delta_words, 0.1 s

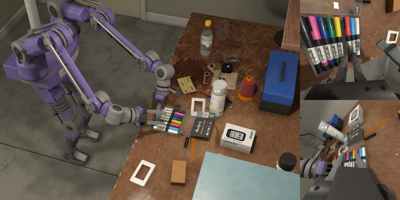R 11 1354 1124, 85 45 28, -21 77 -61, 37. L -9 1431 1178, -15 88 -44, -28 -47 -84, 15. Camera 1456, -2 74 67, 100 3 0

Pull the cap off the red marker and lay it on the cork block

R right 12 down 6 away 4 tipaway 0 L right 1 up 26 away 3 tipaway 0 close 15
